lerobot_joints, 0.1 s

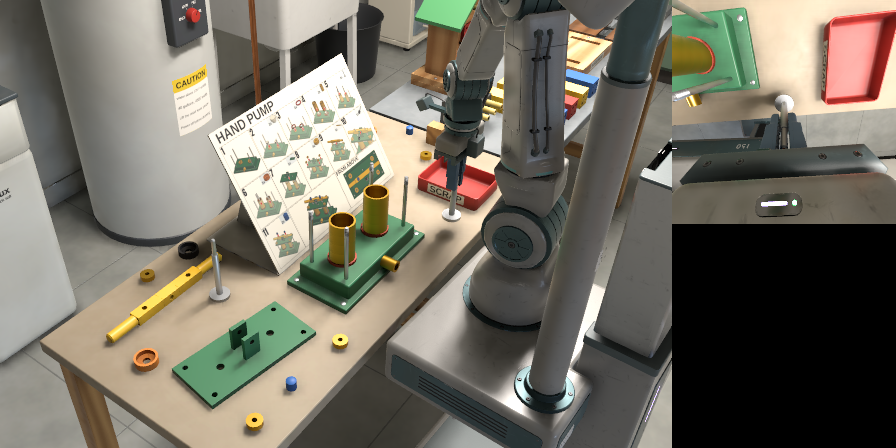R joints -8 4 -47 142 6 35 -46, 289 -178 124, 0 0 -100, 4 -100 0, 12. Torso joints 505. Base. Camera -292 920 965, 49 -62 -61, -78 -63 0
{"j1.pos": -7.6, "j2.pos": 4.4, "j3.pos": -46.9, "j4.pos": 142.1, "j5.pos": 5.9, "j6.pos": 34.8, "j7.pos": -46.5, "grip.pos": 10, "t1.pos": 505.4, "forward.pos": 0.0, "left.pos": 0.0, "turn_left.pos": 0.0}

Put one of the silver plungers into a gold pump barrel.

{"j1.pos": -10.3, "j2.pos": -5.6, "j3.pos": -46.2, "j4.pos": 138.2, "j5.pos": -5.5, "j6.pos": 45.6, "j7.pos": -34.3, "grip.pos": 7, "t1.pos": 505.5, "forward.pos": 0.0, "left.pos": 0.0, "turn_left.pos": 0.0}
